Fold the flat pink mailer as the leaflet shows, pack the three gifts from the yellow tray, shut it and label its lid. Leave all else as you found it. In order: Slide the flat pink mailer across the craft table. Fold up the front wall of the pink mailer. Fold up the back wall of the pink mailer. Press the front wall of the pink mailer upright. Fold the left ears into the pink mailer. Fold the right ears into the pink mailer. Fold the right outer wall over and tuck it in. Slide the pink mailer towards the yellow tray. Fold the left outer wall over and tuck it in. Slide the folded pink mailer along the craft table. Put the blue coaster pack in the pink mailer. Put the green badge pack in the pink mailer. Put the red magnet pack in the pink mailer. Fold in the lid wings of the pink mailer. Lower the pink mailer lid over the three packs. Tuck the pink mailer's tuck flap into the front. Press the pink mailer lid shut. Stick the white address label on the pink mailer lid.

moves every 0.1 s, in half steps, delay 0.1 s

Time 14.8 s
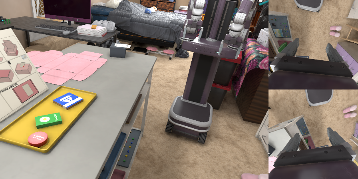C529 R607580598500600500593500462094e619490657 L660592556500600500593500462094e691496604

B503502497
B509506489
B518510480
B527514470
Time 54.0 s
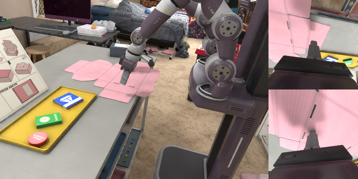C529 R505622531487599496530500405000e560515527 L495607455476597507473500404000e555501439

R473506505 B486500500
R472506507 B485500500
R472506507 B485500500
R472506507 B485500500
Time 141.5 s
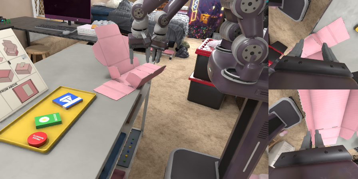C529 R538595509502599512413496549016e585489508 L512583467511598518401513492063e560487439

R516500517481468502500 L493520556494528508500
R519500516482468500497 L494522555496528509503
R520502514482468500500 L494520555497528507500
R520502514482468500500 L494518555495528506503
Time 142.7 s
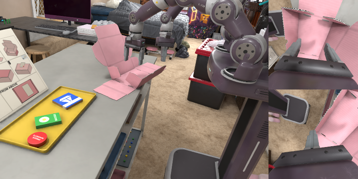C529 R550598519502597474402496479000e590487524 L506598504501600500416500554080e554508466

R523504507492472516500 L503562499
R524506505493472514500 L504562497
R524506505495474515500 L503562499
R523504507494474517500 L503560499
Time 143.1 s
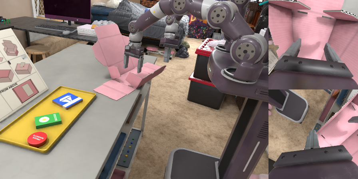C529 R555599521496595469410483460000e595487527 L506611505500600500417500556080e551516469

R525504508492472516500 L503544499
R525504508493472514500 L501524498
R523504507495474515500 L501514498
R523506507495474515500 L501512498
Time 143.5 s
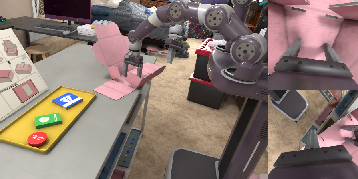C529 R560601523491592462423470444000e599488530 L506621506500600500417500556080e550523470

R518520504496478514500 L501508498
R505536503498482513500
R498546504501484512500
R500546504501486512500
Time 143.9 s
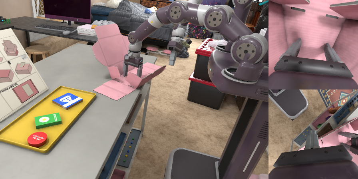C529 R564605524488590458438460433000e599493533 L506622506500600500417500556080e549524470

R500546504500486513500
R499546506500486513500
R494522517503492508500
R486494529503498504500
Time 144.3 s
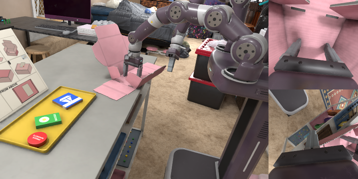C529 R563616525484588456450454427000e596502537 L506622506500600500417500556080e549524470

R473480534
R462478533499500502500
R453480529
R451484523499502502500
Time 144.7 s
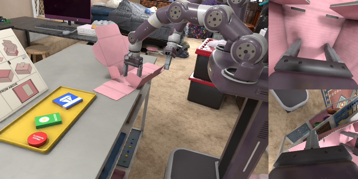C529 R558614532483588456452453426000e595502540 L506622506500600500417500556080e549524470

R450486516498502504500
R452490508
R454492498498500504500
R457494488498502504500
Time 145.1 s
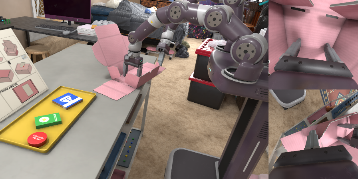C529 R547611536482587455452452427000e590504542 L506622506500600500417500556080e549524470

R457496479498502504500
R460498472
R468498469498500504500
R475498468498502504500
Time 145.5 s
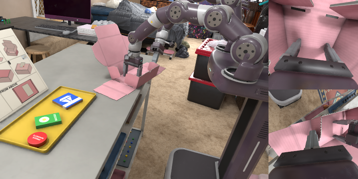C529 R537611532480586454453450427000e586506540 L506622506500600500417500556080e549524470

R487500467498502504500
R491502467
R495504469498500504500
R497502470
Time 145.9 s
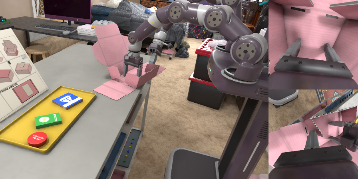C529 R533611526478586453453449428000e584506536 L506622506500600500417500556080e549524470

R500502471497500501500
R501502479
R502500487499500502500
hold
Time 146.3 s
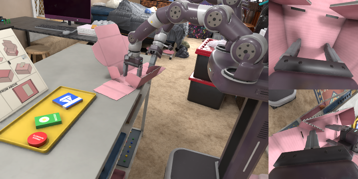C529 R533612520477585452454447429000e584506534 L506622506500600500417500556080e549524470

hold
hold
hold
hold
R500500496
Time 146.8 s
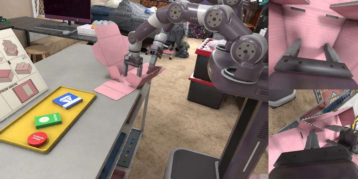C529 R533612520476584452454447429000e584506533 L506622506500600500417500556080e549524470

hold
R499498497
hold
hold
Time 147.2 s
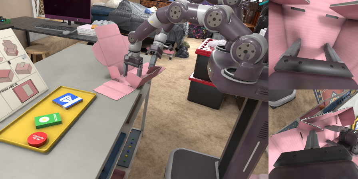C529 R533612519476584452454447429000e584506533 L506622506500600500417500556080e549524470

hold
R504490515500502504500
R508482535501504507500
R514484540500506509500
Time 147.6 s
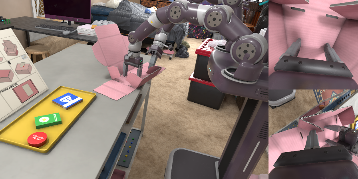C529 R533611521475584452454446429000e585506534 L506622506500600500417500556080e550524470

R519488535500506509500
R527490531501504507500
R533492529501504507500
R536494522500506509500
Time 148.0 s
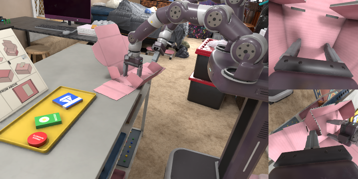C529 R537608529468582453455443431000e591504538 L506622506500600500417500556080e549524470

R532494522500506509500
R504498544499504506500
R470506568499504506500
R456510579498504508500
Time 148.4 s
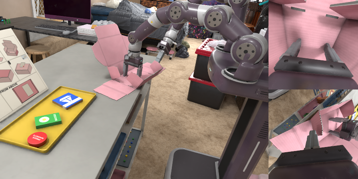C529 R542607536460580454456440433000e596503541 L506622506500600500417500556080e549524470

R454510578498504508500
R452510573498504508500
R447508565498506508500
R442508566501506507500
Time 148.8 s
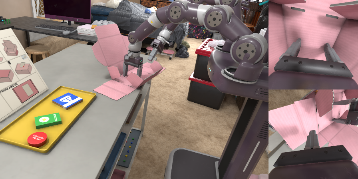C529 R532610553455576454458436435000e591512552 L506622506500600500417500556080e549524470

R439508564501506507500
R430510555
R421514540
R438516510
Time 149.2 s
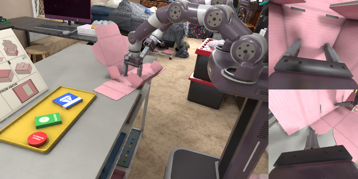C529 R519612567450574454459434437000e585523559 L506622506500600500417500556080e549524470

R460514486
R471512473
R477510474
R500500482
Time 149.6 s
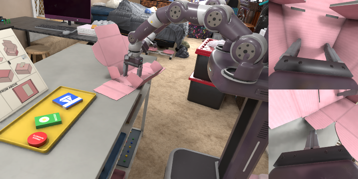C529 R508616567450574455459434437000e579530559 L506622506500600500417500556080e550524470

R525486490
R541480484503500499500
R543478474504498497500
R540480468502498496500
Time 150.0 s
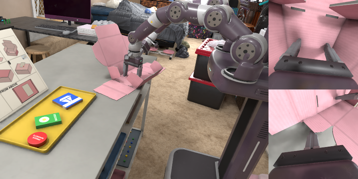C529 R512614563450574456459435437000e581525556 L506622506500600500417500556080e550524470

R535482464502498496500
R530490459503498495500
R523496456503498495500
R514498456503498495500
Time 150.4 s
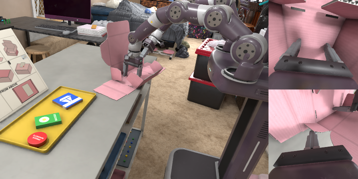C529 R520611556452577457457437435000e585516552 L506622506500600500417500556080e549524470

R506500459503496495500
R500500458
R496498458502498496500
R489498457503498495500
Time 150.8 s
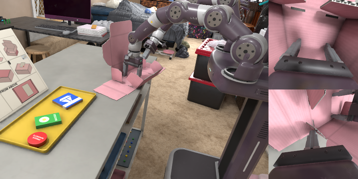C529 R521611547455579458457440433000e586513546 L506622506500600500417500556080e549524470

R486498460
R487500467502500496500
R486502473504500497500
R484502477504498497500
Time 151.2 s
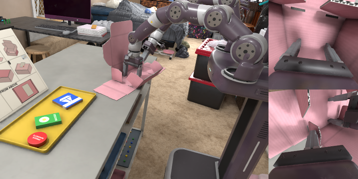C529 R519611539458581460455443432000e583512541 L506622506500600500417500556080e550524470

R482502478502498496500
R480502482502498496500
R478500485
R478500490501500498500
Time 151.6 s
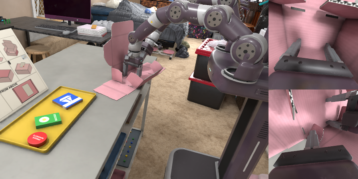C529 R515612535461583461454446430000e580512539 L506622506500600500417500556080e550524470

R480502491501500498500
R489502495
R496498498
hold
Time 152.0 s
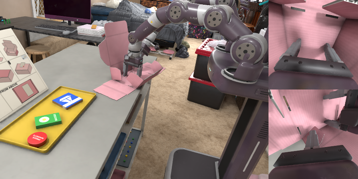C529 R511612533462584461454447429000e577514538 L506622506500600500417500556080e550524470

hold
hold
R516496503497498501500
R533494509494498504500
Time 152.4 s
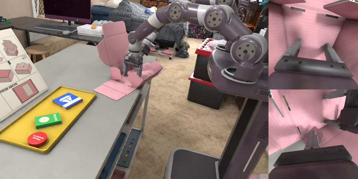C529 R511612533462584461454446429000e577514538 L506622506500600500417500556080e550524470

R535492519492500507500
R533490529489500508500
R524490538488500507500
R516492541488500506500
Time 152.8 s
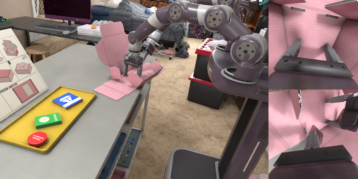C529 R518610538458579456457440433000e582513542 L506622506500600500417500556080e549524470

R511494543490500506500
R513498546490500506500
R539504549494502508500
R565508549498506508500
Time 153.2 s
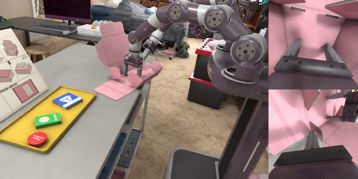C529 R521609548454573449460432438000e585516550 L506622506500600500417500556080e550524470

R576508545503508508500
R574510544503508508500
R573510546501506507500
R572512545502506505500
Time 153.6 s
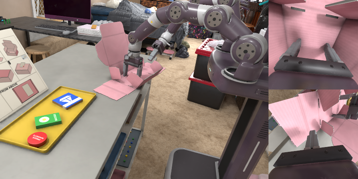C529 R536611559447570452462430440000e595516556 L506622506500600500417500556080e549524470

R560522537
R547532527
R542536524
R539540521
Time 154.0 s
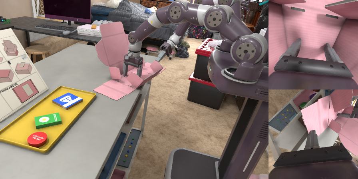C529 R549616568443568454462429441000e603519563 L506622506500600500417500556080e549524470

R516548499
R491558476
R482562467
R483556470
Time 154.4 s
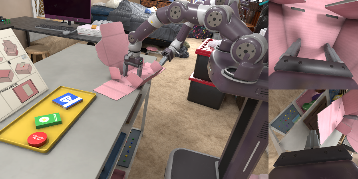C529 R553627568444568454462429441000e603528566 L506622506500600500417500556080e549524470

R487526476502502501500
R490494480
R493466488e494468493 Le499508502
R495448497
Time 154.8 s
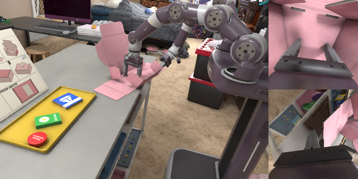C529 R550634563443568454462429441000e600532564 L506622506500600500417500556080e549524470

R492436498
R486432491
R480428486
R474428481
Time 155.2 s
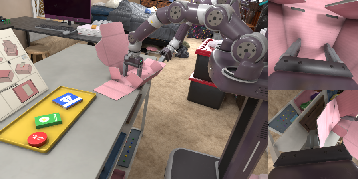C529 R548621562443569455462429441000e600521561 L506622506500600500417500556080e549524470

R467432471
R464438463
R469446459
R473452458
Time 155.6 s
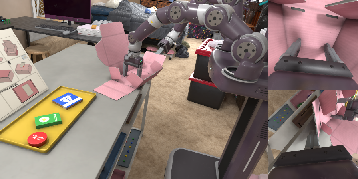C529 R541606557443569455462429440000e600509554 L506622506500600500417500556080e549524470

R474458457
R474460457
R473466454
R472472451
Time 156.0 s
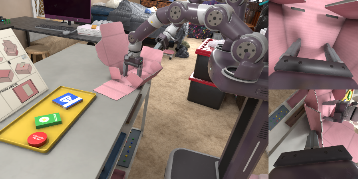C529 R535597548443569455461429441000e599502546 L506622506500600500417500556080e550524470

R472478451
R471486453
R473494454
R476500458
